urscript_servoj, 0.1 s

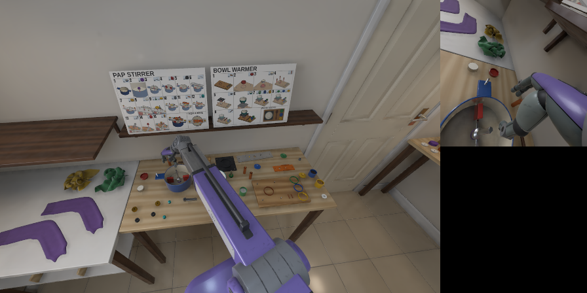R joints -3 84 139 26 -54 -43, 747 121 142, 1 3 -100, 80 60 2, 66, tips 15 7 122, 24 88 123, 6 88 123, -9 31 78, -18 32 70. Torso joints 708. Base. Camera 31 136 892, 66 -31 -69, -43 -90 0
servoj([-0.0599, 1.4617, 0.139, 0.4509, -0.9347, -0.7491])
rq_move(75)
set_thumb([0.015, 0.007, 0.122])
set_index([0.024, 0.088, 0.123])
set_middle([0.006, 0.088, 0.123])
set_ring([-0.009, 0.031, 0.078])
set_little([-0.018, 0.032, 0.070])
set_torso([0.708])
set_base([0.000, 0.000, 0.0000])

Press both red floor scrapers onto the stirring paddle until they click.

servoj([-0.0348, 1.4637, 0.141, 0.5275, -1.0258, -0.9366])
rq_move(74)
set_ring([-0.009, 0.031, 0.077])
set_little([-0.018, 0.032, 0.071])
set_base([0.000, 0.000, -0.0001])
